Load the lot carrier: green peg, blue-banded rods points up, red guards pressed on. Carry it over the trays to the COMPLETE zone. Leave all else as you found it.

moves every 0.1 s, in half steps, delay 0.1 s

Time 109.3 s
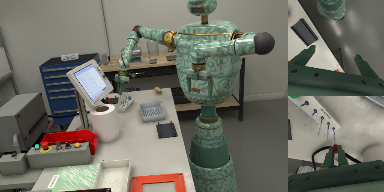C521 R444661664473594478563500422011e487566726 L561630553500600500574500432110e619564512

hold
R500512502
R500508502
R500502502
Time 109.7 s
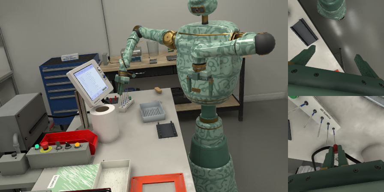C521 R444661664473594478563500422011e487567726 L561630553500600500574500432110e619564512

R500498502
R502494500
R502490500
hold
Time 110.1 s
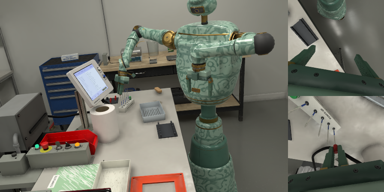C521 R444661664473594479563500422011e487566726 L561630553500600500574500432110e619564512

hold
hold
R500504500
R500508500500500500511
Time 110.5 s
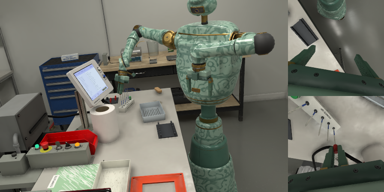C521 R444660664473594479563500422011e488566727 L561630553500600500574500432110e619564512

hold
R502502500
hold
R500496502
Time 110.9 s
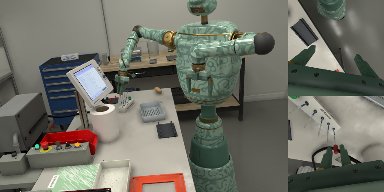C521 R444661664473594479563500422022e487566726 L561630553500600500574500432110e619564512

R497470505
R492448515
R477458546
R458484576500500500503e525472514
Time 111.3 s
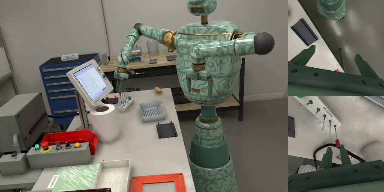C521 R443655667473594479563500422022e489562727 L561630553500600500574500432110e619564512

R446510592e516494512
R446528592
R451546587
R455558580500500500500
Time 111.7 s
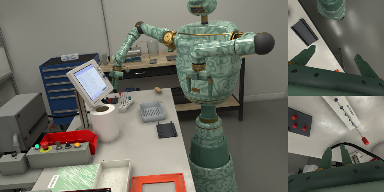C521 R431658686473594479563500422025e492560730 L561630553500600500574500432110e619564512

R456564576
R457566578
R457566578
R458566572
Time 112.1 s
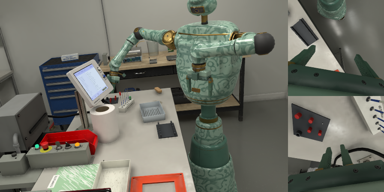C521 R422672702474594478562500422025e489570728 L561630553500600500574500432110e619564512

R470562550
R483556529
R493536511
R499514504
